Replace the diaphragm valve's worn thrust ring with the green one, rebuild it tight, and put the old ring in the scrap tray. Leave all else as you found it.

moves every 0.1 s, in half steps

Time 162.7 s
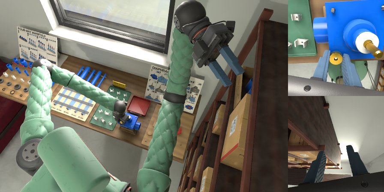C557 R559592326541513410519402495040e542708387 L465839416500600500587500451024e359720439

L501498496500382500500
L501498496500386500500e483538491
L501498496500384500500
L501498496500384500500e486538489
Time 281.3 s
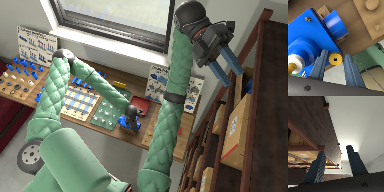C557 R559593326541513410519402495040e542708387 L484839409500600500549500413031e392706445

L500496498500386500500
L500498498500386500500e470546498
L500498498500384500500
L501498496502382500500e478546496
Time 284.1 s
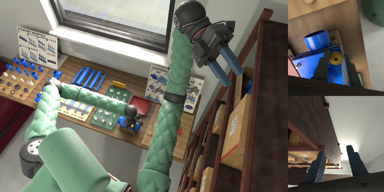C557 R559592326541513410519402495040e542708387 L484839409500600500419500442023e363757432

L501498496500608500500e517464518
L501498496500616500500
L500498498500616500500e521458518
L500498498500614500500
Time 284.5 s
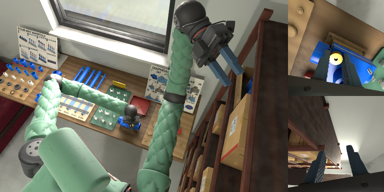C557 R559592326541513410519402495040e542708387 L484839409500600500401500512023e366749436

L501498496500614500500e519462516
L501498496500614500500
L501498496500616500500e524462515
L501498496500618500500
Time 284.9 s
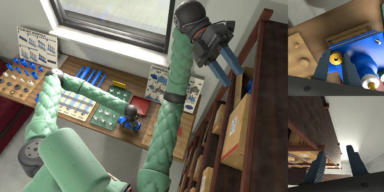C557 R559592326541513410519402495040e542708387 L484839409500600500453500588023e370740439

L501498496500618500500e526460513
L501498496500614500500
L501498496500616500500
L501498496500618500500e526460511
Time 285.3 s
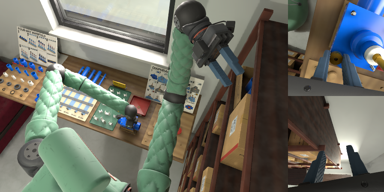C557 R559592326541513410519402495040e542708387 L484839409500600500535500594023e374732441

L501498496500618500500
L503498496500616502500
L501498496500616500500e531462508
L501498496500616500500
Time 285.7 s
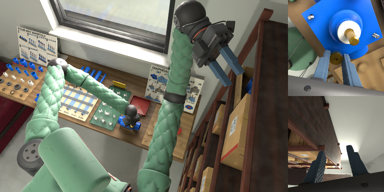C557 R559592326541513410519402495040e542708387 L484839409500600500594500535023e380722443

L501498496500616500500
L501498496500616500500e529464506
L501498496500616500500
L501498496500616500500
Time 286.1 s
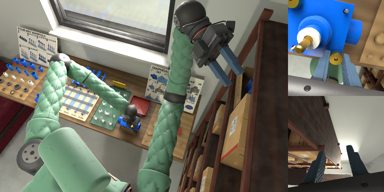C557 R559592326541513410519402495040e542708387 L484839409500600500588500452023e386714445

L501498496500616500500e538464503
L501498496500614500500
L501498496500616500500
L501498496502596500500e535470501
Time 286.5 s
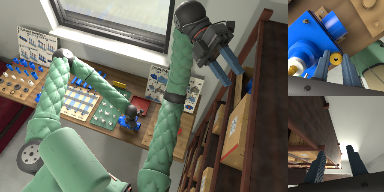C557 R559592326541513410519402495040e542708387 L484839409500600500523500403023e392705445

L501498496502550500500
hold
L500498498500502500500
hold
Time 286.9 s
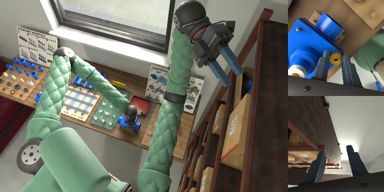C557 R559592326541513410519402495040e542708387 L484839409500600500510500401023e394702445

hold
L501498496502500500515
L501498496502500500508
hold
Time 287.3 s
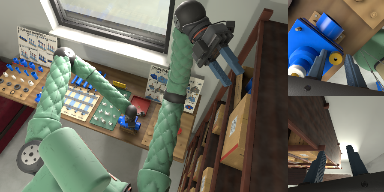C557 R559592326541513410519402495040e542708387 L484839409500600500510500401031e395702445

hold
L500498498500494500500
L500498498500456500500
L500496498500414500500
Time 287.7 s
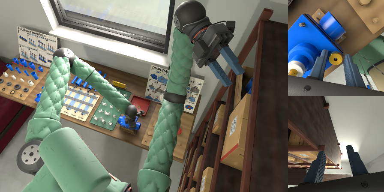C557 R559592326541513410519402495040e542708387 L484839409500600500532500405031e393704445

L498498498500390500500e473542501
L500498498500384500500
L501498496500386500500
L501498496500384500500
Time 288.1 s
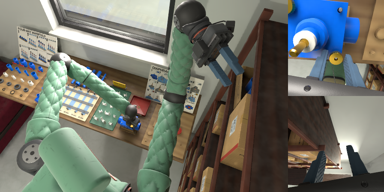C557 R559592326541513410519402495040e542708387 L484839409500600500592500461031e386713445

L501498496500386500500e476546495
L500498498500386500500
L500498498500384500500e481540494
L500498498500382500500
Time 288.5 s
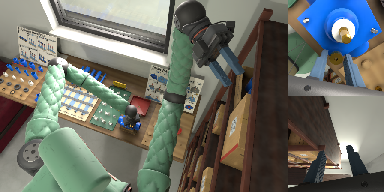C557 R559592326541513410519402495040e542708387 L484839409500600500590500544031e380721444

L501498496502384500500
L501498496502386500500e479546492
L501498496500384500500
L500498498500384500500e482542490
